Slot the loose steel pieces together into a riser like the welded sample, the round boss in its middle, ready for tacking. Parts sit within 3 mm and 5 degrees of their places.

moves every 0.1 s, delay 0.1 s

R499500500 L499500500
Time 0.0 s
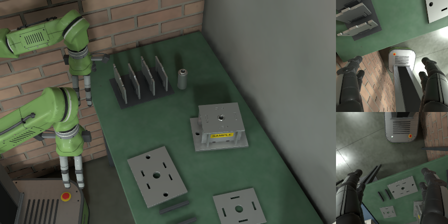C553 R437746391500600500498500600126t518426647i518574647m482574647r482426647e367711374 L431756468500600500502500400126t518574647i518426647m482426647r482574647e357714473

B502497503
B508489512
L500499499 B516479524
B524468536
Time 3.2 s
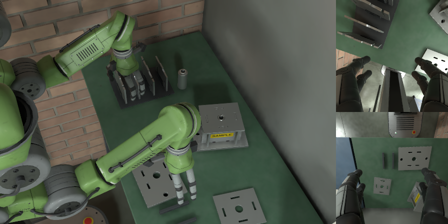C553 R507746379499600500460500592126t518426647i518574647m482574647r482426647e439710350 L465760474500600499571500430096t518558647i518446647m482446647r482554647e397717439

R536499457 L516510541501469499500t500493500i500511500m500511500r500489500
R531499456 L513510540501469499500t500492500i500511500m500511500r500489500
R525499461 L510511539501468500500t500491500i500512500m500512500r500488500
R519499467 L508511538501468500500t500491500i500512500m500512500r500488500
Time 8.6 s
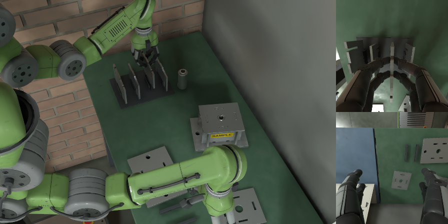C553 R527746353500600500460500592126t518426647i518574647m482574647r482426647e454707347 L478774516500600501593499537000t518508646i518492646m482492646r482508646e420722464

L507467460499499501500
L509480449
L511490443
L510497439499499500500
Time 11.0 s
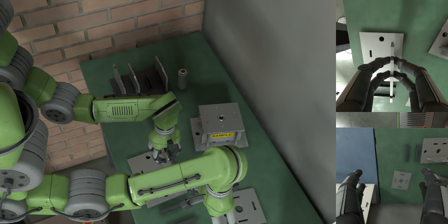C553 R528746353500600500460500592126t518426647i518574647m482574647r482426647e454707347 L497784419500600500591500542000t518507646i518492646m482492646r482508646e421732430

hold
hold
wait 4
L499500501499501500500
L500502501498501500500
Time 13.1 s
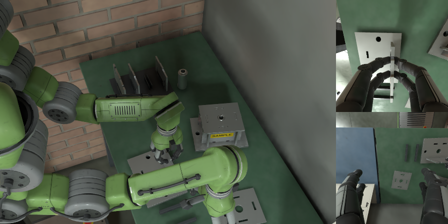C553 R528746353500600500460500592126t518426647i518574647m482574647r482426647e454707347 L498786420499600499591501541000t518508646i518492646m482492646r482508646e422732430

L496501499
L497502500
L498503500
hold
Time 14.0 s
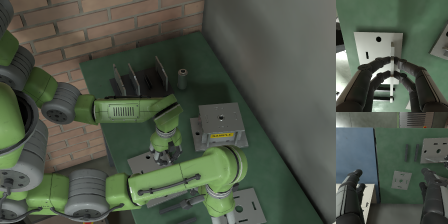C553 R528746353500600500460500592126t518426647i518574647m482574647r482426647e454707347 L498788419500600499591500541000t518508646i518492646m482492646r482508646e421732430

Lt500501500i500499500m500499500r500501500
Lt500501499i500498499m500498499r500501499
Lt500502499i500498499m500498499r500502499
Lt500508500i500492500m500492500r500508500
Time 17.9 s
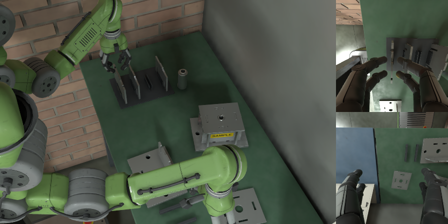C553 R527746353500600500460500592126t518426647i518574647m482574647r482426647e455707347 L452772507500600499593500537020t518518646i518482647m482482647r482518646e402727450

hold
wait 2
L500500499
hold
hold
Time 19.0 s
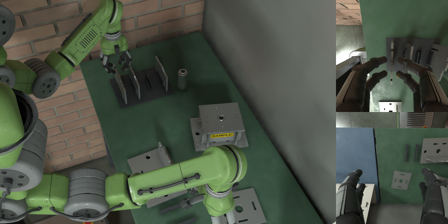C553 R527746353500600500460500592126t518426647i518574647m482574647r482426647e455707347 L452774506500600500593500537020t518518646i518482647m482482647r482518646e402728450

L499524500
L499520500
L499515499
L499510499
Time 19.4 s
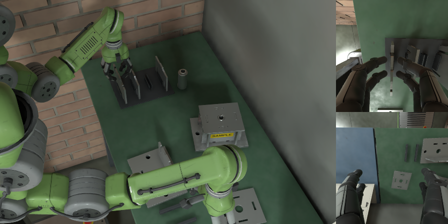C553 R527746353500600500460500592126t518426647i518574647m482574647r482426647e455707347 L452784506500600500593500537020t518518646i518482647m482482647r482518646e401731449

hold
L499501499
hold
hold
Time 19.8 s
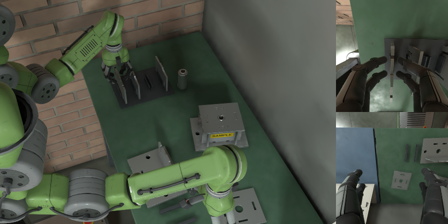C553 R527746353500600500460500592126t518426647i518574647m482574647r482426647e455707347 L452787506500600500593500537020t518518646i518482647m482482647r482518646e401732449

Lt500498500i500503500m500503500r500498500
Lt500495500i500505500m500505500r500496500
Lm500505500r500496500
Lt500495500i500505500m500505500r500496500
Lt500496500i500505500m500505500r500496500
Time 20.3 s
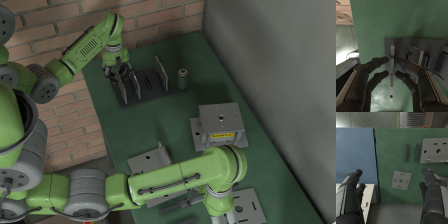C553 R527746353500600500460500592126t518426647i518574647m482574647r482426647e455707347 L452787506500600500593500537012t518514646i518486647m482486647r482514646e401732449

Lt500496500i500505500m500505500r500496500
Lt500496500i500505500m500505500r500496500
Lt500495500i500505500m500506500r500496500
Lt500501500i500501500m500501500r500495500
L499500500t500495498i500508497m500508497r500494498
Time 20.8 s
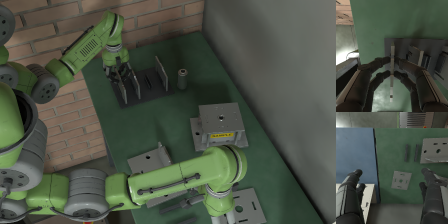C553 R527746353500600500460500592126t518426647i518574647m482574647r482426647e455707347 L452787506500600500593500537003t518509647i518490648m482491648r482510647e401732449

Lt500487493i500520489m500520489r500482490
Lt500478488i500531481m500531481r500471482
L499499500t500477487i500533479m500533479r500469480
L499494500i500532480
L499487500
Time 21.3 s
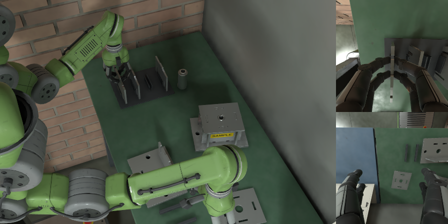C553 R527746353500600500460500592126t518426647i518574647m482574647r482426647e455707347 L452787506500600500593500537000t518508646i518492646m482492646r482508646e401732449

L500475500
L500464499
L500454495
L502450490
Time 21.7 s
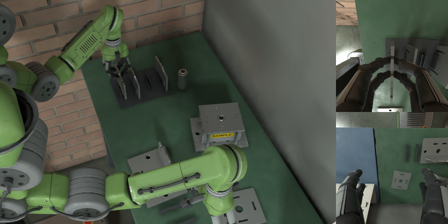C553 R527746353500600500460500592126t518426647i518574647m482574647r482426647e454707347 L452778506500600500593500537000t518508646i518492646m482493646r482508646e401730449

L506456476
L511467462
L513481450
L515491444
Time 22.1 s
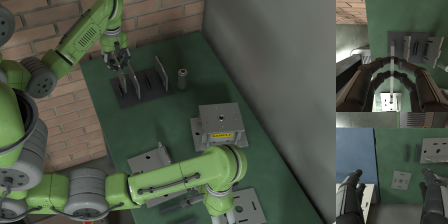C553 R527746353500600500460500592126t518426647i518574647m482574647r482426647e454707347 L454761497500600501593500537000t518508646i518492646m482493646r482508646e401723446

L515497441499499500500
L515499441
L515499441499499500500
L515499441
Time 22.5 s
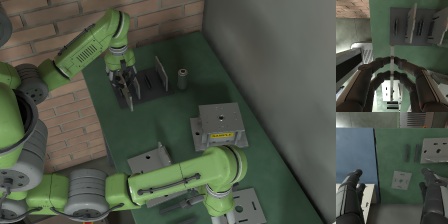C553 R527746353500600500460500592126t518426647i518574647m482574647r482426647e455707347 L461759473500600501592500538000t518508646i518492646m482493646r482508646e397724439

L515498441
L515498441
L515498441498499499500
L515498441
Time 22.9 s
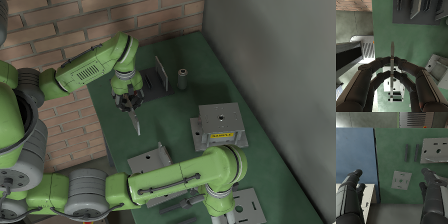C553 R527746353500600500460500592126t518426647i518574647m482574647r482426647e455707347 L468760449499600502592500539000t518508646i518492646m482493646r482508646e397725436

L515498441499499500500
L515501442
L513508449
L511517457
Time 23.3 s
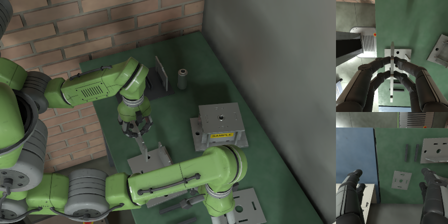C553 R527746353500600500460500592126t518426647i518574647m482574647r482426647e455707347 L475760425499600502592500540000t518508646i518492646m482493646r482508646e404725433

L507527471498499499500
L503533483
L500535493
L499532498
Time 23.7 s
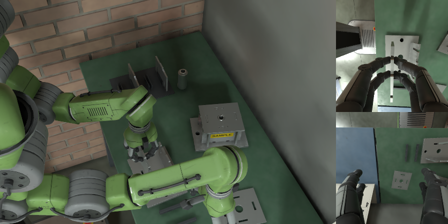C553 R528746353500600500460500592126t518426647i518574647m482574647r482426647e454707347 L479772411499600501591501541000t518508646i518492646m482493646r482508646e409733430

L499524500
L499514500
L499505500
L499500500500500499500
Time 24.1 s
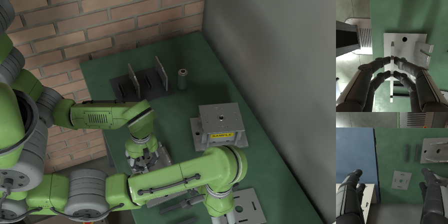C553 R528746353500600500460500592126t518426647i518574647m482574647r482426647e454707347 L479783411499600500591501541000t518508646i518492646m482493646r482508646e407737430

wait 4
L499498501
hold
hold
hold
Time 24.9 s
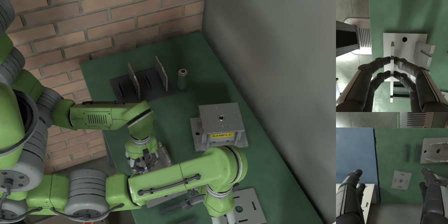C553 R528746353500600500460500592126t518426647i518574647m482574647r482426647e455707347 L479783411500600501591500541000t518508646i518492646m482493646r482508646e407737430

L499500501498500500500
L500502501
L500503501
L499502501499501499500
hold
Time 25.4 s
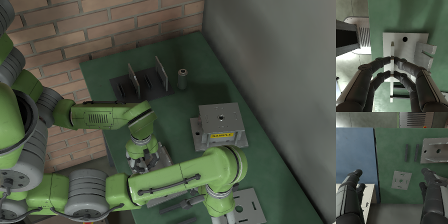C553 R528746353500600500460500592126t518426647i518574647m482574647r482426647e455707347 L479785411499600499591501541000t518508646i518492646m482493646r482508646e407738430

L498499500
hold
L497499499
L496499499
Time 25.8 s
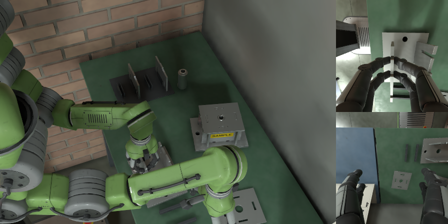C553 R527746353500600500460500592126t518426647i518574647m482574647r482426647e455707347 L479785411500600499592501540000t518508646i518492646m482493646r482508646e406738431

L496499499
L496499499
hold
L498499500
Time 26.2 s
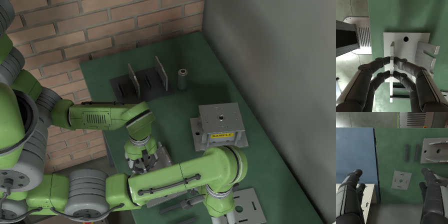C553 R528746353500600500460500592126t518426647i518574647m482574647r482426647e455707347 L478785410500600499592500540000t518508646i518492646m482493646r482508646e405738431

L500499501
L501500501
L501501502
L501502501
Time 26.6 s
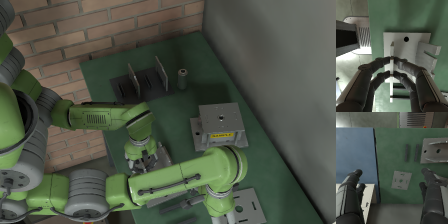C553 R528746353500600500460500592126t518426647i518574647m482574647r482426647e455707347 L479786411500600499592501540000t518508646i518492646m482493646r482508646e405738431

L500502501
L499501500
hold
hold
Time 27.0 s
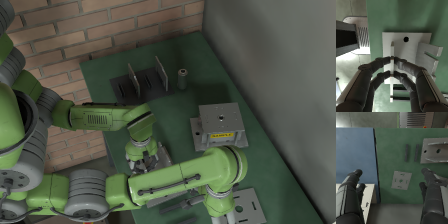C553 R527746353500600500460500592126t518426647i518574647m482574647r482426647e454707347 L479788411500600499592501540000t518508646i518492646m482493646r482508646e405738431

L499500500500500500500t500489495i500517492m500517492r500483492
Lt500501500i500501500m500501500r500499500
Li500499500m500499500r500501500
Lt500501500i500499500m500499500r500501500
Lt500501499i500498499m500498499r500501499
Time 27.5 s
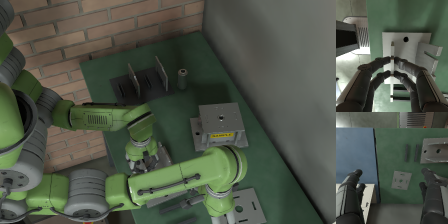C553 R527746353500600500460500592126t518426647i518574647m482574647r482426647e455707347 L479787411500600499592501540003t519510646i518490647m482491647r482510647e406738431

Lt500502499i500498499m500498499r500502499
L499500501t500508500i500491500m500491500r500508500
Li500492500m500492500
hold
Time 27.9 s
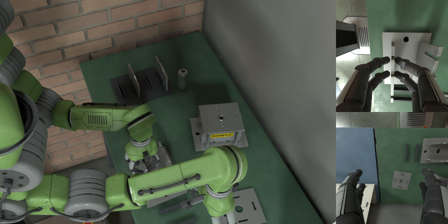C553 R528746353500600500460500592126t518426647i518574647m482574647r482426647e455707347 L479788411500600499592501540013t519515646i518486646m482486646r482514646e406738431

Li500498500r500502500
hold
hold
hold
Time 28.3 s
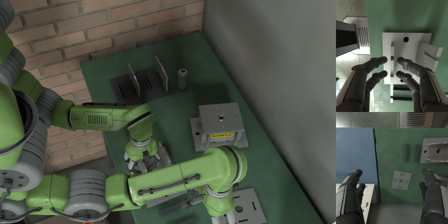C553 R527746353500600500460500592126t518426647i518574647m482574647r482426647e455707347 L479788411500600499592501540020t519518646i518482646m482482646r482518646e406738431

hold
L499497500
L499492500
L499484500
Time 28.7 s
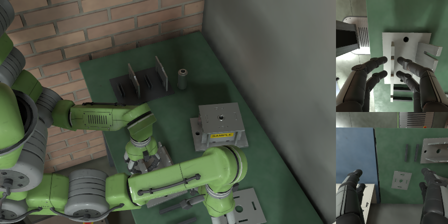C553 R528746353500600500460500592126t518426647i518574647m482574647r482426647e455707347 L479787411500600499592501540020t519518646i518482646m482482646r482518646e406738431

L498474500
L497468506
L497466516
L496473529500501500500
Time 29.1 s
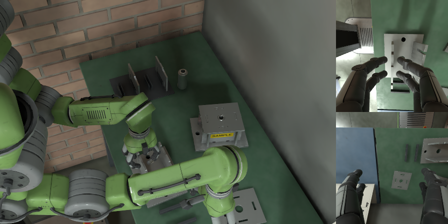C553 R528746353500600500460500592126t518426647i518574647m482574647r482426647e455707347 L479776412500600499592500540020t519518646i518482646m482482646r482518646e407736430

L494484542
L492493552
L491499556
L492501557
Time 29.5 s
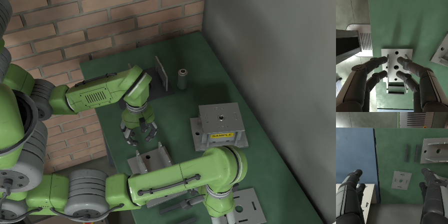C553 R527746353500600500460500592126t518426647i518574647m482574647r482426647e455707347 L476770431500600498592500539020t519518646i518482646m482482646r482518646e404733434

L492502557501501500500
L492502558
L491502558
L492501558
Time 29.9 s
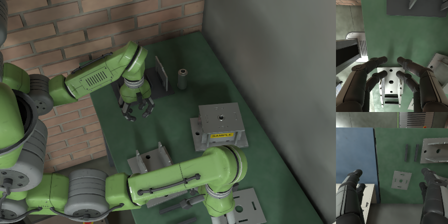C553 R527746353500600500460500592126t518426647i518574647m482574647r482426647e455707347 L473770455501600498592500538020t519518646i518482646m482482646r482518646e402732438

L492502559502500500500
L492502558502501500500
L492501558
L492501557
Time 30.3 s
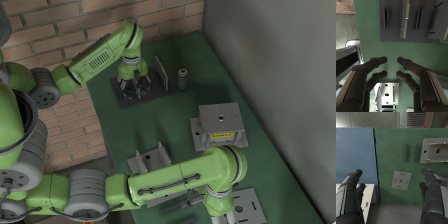C553 R527746353500600500460500592126t518426647i518574647m482574647r482426647e455707347 L470771479500600498593500538020t519518646i518482646m482482646r482518646e404731443

L492501557
L492501551
L493501542
L495500532502501500500
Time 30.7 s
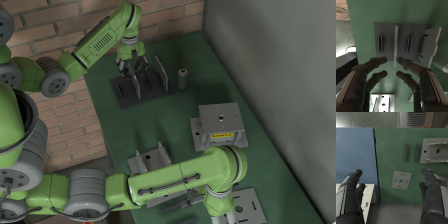C553 R527746353500600500460500592126t518426647i518574647m482574647r482426647e454707347 L467772501500600498593500538020t519518646i518482646m482482646r482518646e409729452

L497500520
L498499511501500500500
hold
hold
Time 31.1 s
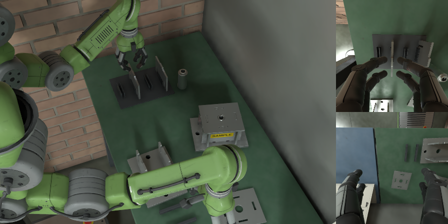C553 R527746353500600500460500592126t518426647i518574647m482574647r482426647e454707347 L466772509500600499593500537020t519518646i518482646m482482646r482518646e411727457

hold
Le498493498
Le499493499
hold
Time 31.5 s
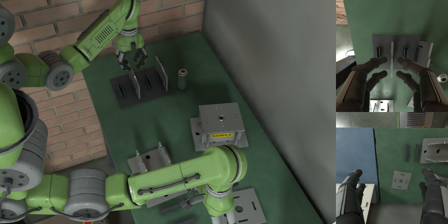C553 R527746353500600500460500592126t518426647i518574647m482574647r482426647e454707347 L466772509500600500593500537020t519518646i518482646m482482646r482518646e411727457

L499500500
L499505499
L499510499
L499520499
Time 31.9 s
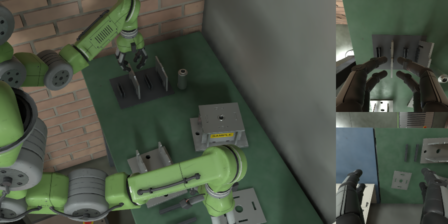C553 R527746353500600500460500592126t518426647i518574647m482574647r482426647e454707347 L466774509500600499593500537020t519518646i518482646m482482646r482518646e411726457

L499527499501500500500
L499528499
L500523499
L499517499
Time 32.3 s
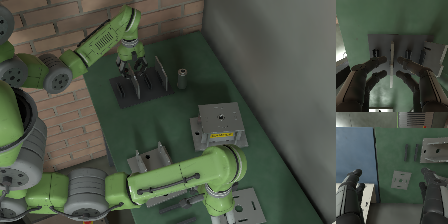C553 R527746353500600500460500592126t518426647i518574647m482574647r482426647e454707347 L466785509500600500593500537020t519518646i518482646m482482646r482518646e410729456

L499512499
hold
L499501500
hold
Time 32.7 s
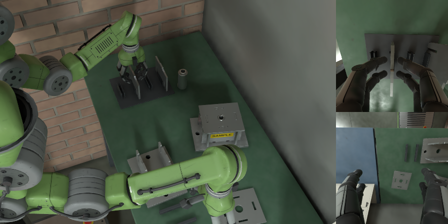C553 R527746353500600500460500592126t518426647i518574647m482574647r482426647e454707347 L466789509500600500593500537020t519518646i518482646m482482646r482518646e410730455

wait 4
L500499499
hold
hold
hold
Lt500496500i500504500m500505500r500496500
hold
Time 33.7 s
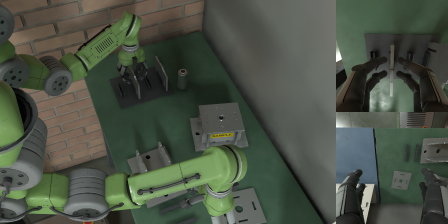C553 R527746353500600500460500592126t518426647i518574647m482574647r482426647e454707347 L466789509500600500593500537020t519518646i518482646m482482646r482518646e410730455

Lt500496500i500504500
Lt500496500i500504500m500505500r500496500
Lt500496500i500504500m500505500r500496500
Lt500496500i500504500m500505500r500496500
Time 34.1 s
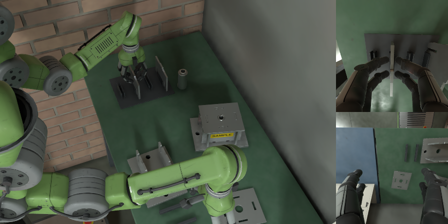C553 R527746353500600500460500592126t518426647i518574647m482574647r482426647e454707347 L466789509500600500593500537010t519513646i518487646m482487647r482513646e410730455

Lt500496500i500504500m500505500r500496500
Lt500496500i500504500m500505500r500496500
Lt500501500i500505500m500501500r500496500
Lt500496498i500506497m500508496r500494497
Lt500487493i500518490m500520489r500482490
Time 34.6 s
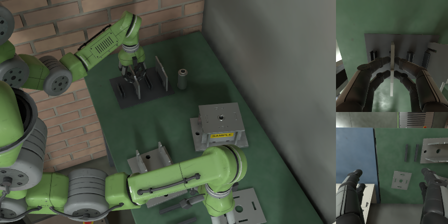C553 R527746353500600500460500592126t518426647i518574647m482574647r482426647e454707347 L466789509500600500593500537004t519510647i518491647m482491647r482510647e410730455

Lt500478488i500528482m500530481r500471482
L499496499t500477488i500530481m500532480r500469481
L499491499t500478488
L500482500t500479488
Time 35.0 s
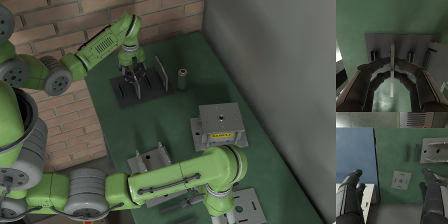C553 R528746353500600500460500592126t518426647i518574647m482574647r482426647e454707347 L466789508500600500593500537000t519508646i518492645m482493646r482508645e410731455

L500472500
L499461498500499500500
L500454495500498500500
L502454486500493500500
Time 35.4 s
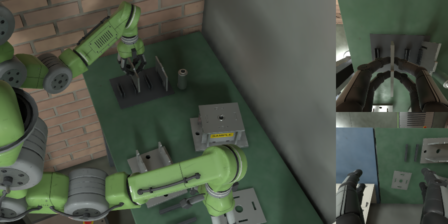C553 R527746353500600500460500592126t518426647i518574647m482574647r482426647e454707347 L466776508500600501593499538000t519508645i518492645m482493646r482509645e410728455

L505460472499486500500
L507472459499479500500
L509485449499473501500
L510494443499470501500
